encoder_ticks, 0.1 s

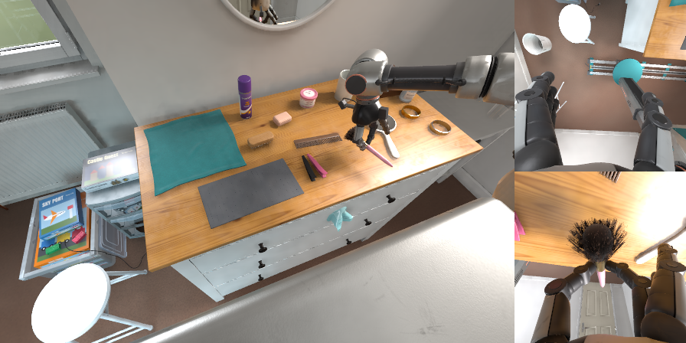R joints 90 68 -110 104 89 -91 105, 463 -520 78, -33 -14 -93, 36 -93 2, 11, tips 0 -15 145, 23 87 141, 0 14 146, -23 87 141. L joints 22 118 -7 120 -59 91 -67, 324 429 387, 0 0 -100, 0 -100 0, 126, tips 0 76 145, 23 -74 147, 0 -74 147, -23 -74 147. Torso joints 870. Base. Head -20 55. Camera 118 -25 629, 54 -20 -82, -35 -94 0
3069,2823,794,3234,3066,1016,3244,11,0,-15,145,23,87,141,0,14,146,-23,87,141,2298,3393,1966,3410,1376,3082,1282,126,0,76,145,23,-74,147,0,-74,147,-23,-74,147,870,0,0,2048,1816,2673

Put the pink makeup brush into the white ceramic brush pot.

3111,2860,845,3226,3078,1016,3260,0,0,-10,143,23,87,141,0,6,143,-23,87,141,2296,3394,1968,3410,1376,3082,1282,126,0,76,145,23,-74,147,0,-74,147,-23,-74,147,870,0,0,2048,1816,2673
